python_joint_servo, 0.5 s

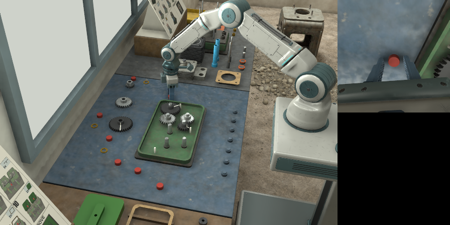R joints 25 59 7 79 -9 43 -38, 629 -214 6, 0 0 -100, -40 92 0, 41. Torso joints 518. Base. Camera 282 1265 1039, 19 -78 -60, -97 -24 1
arm.servo_j([0.432, 1.028, 0.117, 1.376, -0.148, 0.748, -0.668])
arm.gripper.move(0.041)
torso.move(0.518)
base.move(0.000, 0.000, 0.000)

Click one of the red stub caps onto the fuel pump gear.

arm.servo_j([0.432, 1.013, 0.118, 1.392, -0.148, 0.738, -0.667])
arm.gripper.move(0.001)
